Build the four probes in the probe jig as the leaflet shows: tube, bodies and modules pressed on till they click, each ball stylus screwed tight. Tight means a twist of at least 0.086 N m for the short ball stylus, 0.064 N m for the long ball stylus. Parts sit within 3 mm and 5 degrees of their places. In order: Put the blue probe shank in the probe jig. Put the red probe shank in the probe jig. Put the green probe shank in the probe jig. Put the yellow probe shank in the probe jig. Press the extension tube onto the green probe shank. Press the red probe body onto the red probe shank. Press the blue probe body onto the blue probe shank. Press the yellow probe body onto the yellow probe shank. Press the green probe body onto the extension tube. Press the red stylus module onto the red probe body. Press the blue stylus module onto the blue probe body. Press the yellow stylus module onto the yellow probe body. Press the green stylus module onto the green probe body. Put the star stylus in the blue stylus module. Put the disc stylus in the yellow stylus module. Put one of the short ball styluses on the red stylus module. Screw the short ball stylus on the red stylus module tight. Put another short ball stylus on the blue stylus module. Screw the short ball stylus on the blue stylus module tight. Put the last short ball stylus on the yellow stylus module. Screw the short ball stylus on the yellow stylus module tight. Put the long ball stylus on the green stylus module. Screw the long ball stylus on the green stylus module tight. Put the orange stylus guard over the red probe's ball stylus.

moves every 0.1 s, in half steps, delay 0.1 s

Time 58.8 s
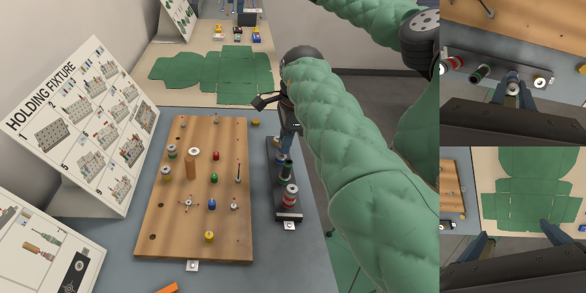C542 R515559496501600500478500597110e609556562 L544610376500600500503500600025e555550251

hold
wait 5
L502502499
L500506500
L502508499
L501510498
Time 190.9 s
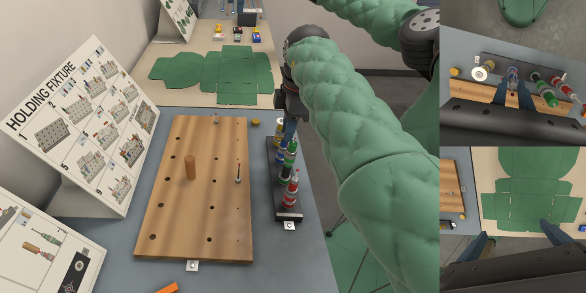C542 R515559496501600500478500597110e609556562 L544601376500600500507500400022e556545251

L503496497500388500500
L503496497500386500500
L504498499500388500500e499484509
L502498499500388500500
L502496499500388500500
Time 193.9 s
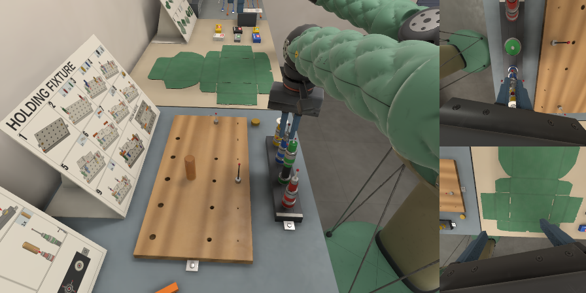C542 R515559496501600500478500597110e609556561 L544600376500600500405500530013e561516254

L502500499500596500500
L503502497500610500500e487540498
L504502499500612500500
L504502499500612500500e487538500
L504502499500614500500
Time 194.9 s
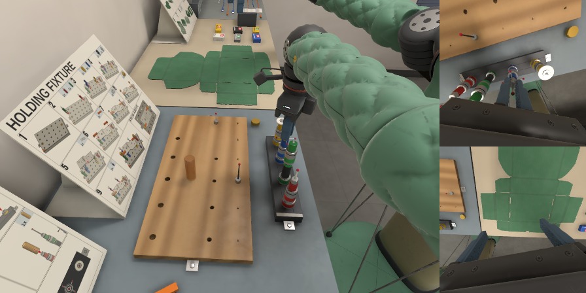C542 R515559496501600500478500597110e609556561 L544601376499600500560500580013e558530252

L502502499500614500500e490534503
L504502499500614500500
L504502499500614500500
L504502499500612500500e492530507
L504502499500610500500
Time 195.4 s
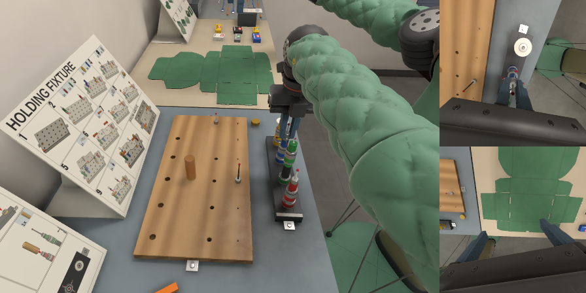C542 R515559496501600500478500597110e609556561 L544601376500600500599500489013e557537251

L504502499500612500500e494522506
L504502499500616500500
L504502499500616500500
L504502499500612500500
L504502499500612500500e494522506
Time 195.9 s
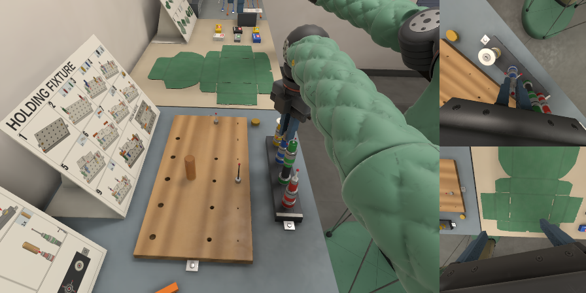C542 R515559496501600500478500597110e609557561 L544601376500600500542500409013e556542251

L504502499500614500500
L504502499500612500500
L504502499500612500500e494524508
L504502499500612500500
L504500499500612500500
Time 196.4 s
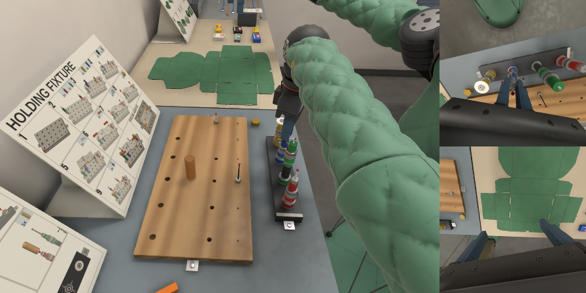C542 R515559496501600500478500597110e609556562 L544601376500600500443500418013e555547251

L504500499500604500500e495520506
L504500499500568500500
L504500499500526500500
hold
hold
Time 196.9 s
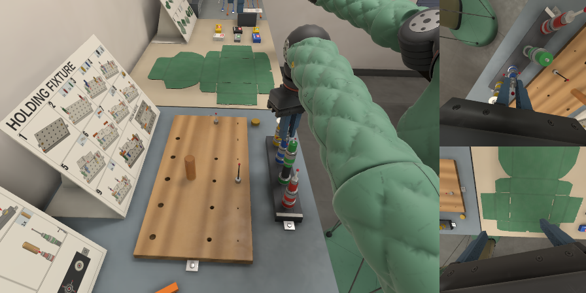C542 R515559496501600500478500597110e608557561 L544601376499600500407499464013e555550251

L504500499500500500510
L504500499500500500508
hold
hold
L502498499502492499500
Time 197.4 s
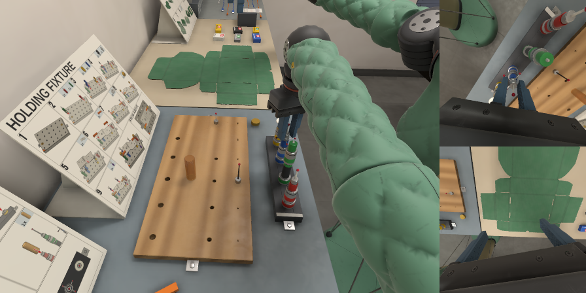C542 R515559496501600500478500597110e608557561 L544601376499600500407499464021e555550251

L502496499502454499500
L503496497500414500500e498490507
L503496497500394500500
L502494499500386500500
L502494499500386500500e498486507
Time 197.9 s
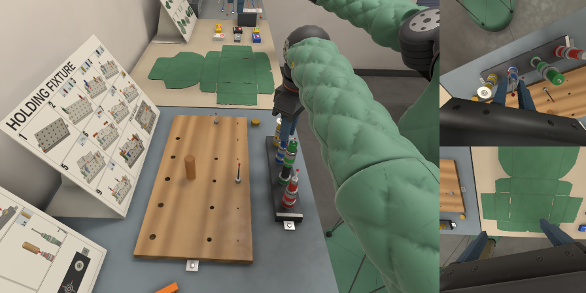C542 R515559496501600500478500597110e609556562 L544601376500600500445500417021e555548251

L502496499500386500500
L503498497500388500500e499486504
L503498497500388500500
L501496498500388500500e500480506
L502498499500386500500
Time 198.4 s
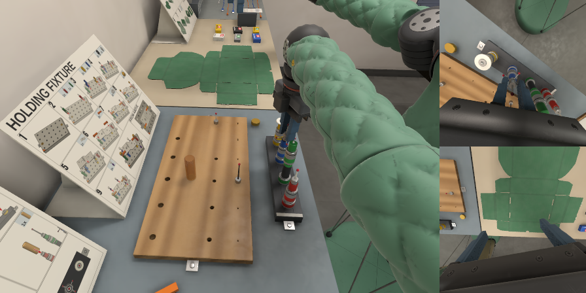C542 R515559496501600500478500597110e609556562 L544601376500600500544500410021e556543251

L502496499500388500500
L504498499500386500500e499486504
L504498499500386500500
L502496499500388500500
L501496498500386500500e500478508
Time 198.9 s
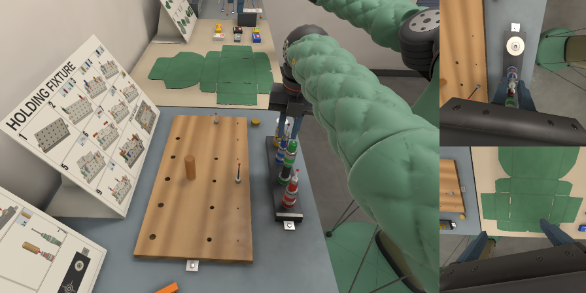C542 R515559496501600500478500597110e609557561 L544601376500600500600500491021e557538251

L501498498500386500500
L504498499501388502500
L504498499501388502500e500480508
L504496499500388500500
L502496499502390499500e501478510
